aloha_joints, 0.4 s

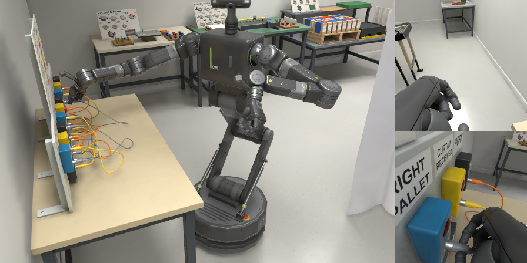R joints 63 44 -43 51 12 -95 130, 566 -618 164, 40 -29 -87, -60 -80 0, 2, tips 17 34 106, 19 57 107, 7 45 63, -10 43 55, -22 42 51. L joints 40 71 -38 136 32 -94 126, 435 335 236, 51 -24 -82, -42 -91 -1, 12, tips 17 -28 106, 17 -66 108, 7 -44 74, -10 -40 66, -21 -39 60. Torso joints 328. Base. Camera 1466 893 880, -70 -53 -48, -60 80 -2
[0.696, 1.239, -0.660, 2.373, 0.567, -1.648, 2.198, 0.12, 0.017, -0.028, 0.106, 0.017, -0.066, 0.108, 0.007, -0.044, 0.074, -0.010, -0.040, 0.066, -0.021, -0.039, 0.060, 1.091, 0.761, -0.752, 0.897, 0.203, -1.655, 2.261, 0.02, 0.017, 0.034, 0.106, 0.019, 0.057, 0.107, 0.007, 0.045, 0.063, -0.010, 0.043, 0.055, -0.022, 0.042, 0.051, 0.328, 0.000, 0.000, 0.000]

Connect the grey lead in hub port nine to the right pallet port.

[0.696, 1.239, -0.660, 2.373, 0.566, -1.647, 2.199, 0.13, 0.017, -0.028, 0.106, 0.017, -0.066, 0.108, 0.007, -0.044, 0.074, -0.010, -0.040, 0.066, -0.021, -0.039, 0.060, 1.084, 0.766, -0.749, 0.914, 0.205, -1.663, 2.263, 0.00, 0.016, 0.034, 0.106, 0.019, 0.058, 0.107, 0.007, 0.045, 0.063, -0.010, 0.044, 0.055, -0.021, 0.042, 0.051, 0.328, 0.000, 0.000, 0.000]
